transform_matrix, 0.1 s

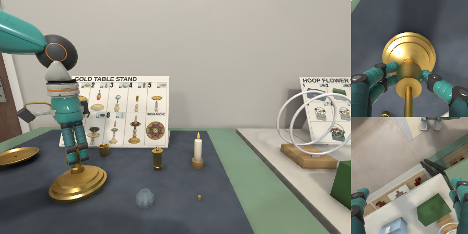R 424 -303 309, 0 0 -100, 0 100 0, 126, tips 0 -75 146, 12 74 147, -12 74 147. L 372 447 91, 0 0 -100, 32 95 0, 32, tips 0 25 145, 12 -25 146, -12 -24 146. Base. Camera 188 48 289, 82 50 -26, 52 -85 0
right matrix: -1.000 0.001 -0.004 0.424 0.001 1.000 0.001 -0.303 0.004 0.001 -1.000 0.309; gripper: 0.126; thumb: 0.000 -0.075 0.146; index: 0.012 0.074 0.147; middle: -0.012 0.074 0.147
left matrix: -0.949 0.316 0.001 0.372 0.316 0.949 0.003 0.447 0.000 0.003 -1.000 0.091; gripper: 0.032; thumb: 0.000 0.025 0.145; index: 0.012 -0.025 0.146; middle: -0.012 -0.024 0.146
base: 0.000 0.000 0.000

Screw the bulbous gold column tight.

right matrix: -1.000 0.001 0.002 0.424 0.001 1.000 0.002 -0.302 -0.002 0.002 -1.000 0.313
left matrix: -0.849 0.529 0.001 0.372 0.529 0.849 0.003 0.448 0.000 0.003 -1.000 0.091; gripper: 0.018; thumb: 0.000 0.004 0.137; index: 0.012 -0.007 0.140; middle: -0.012 -0.008 0.141
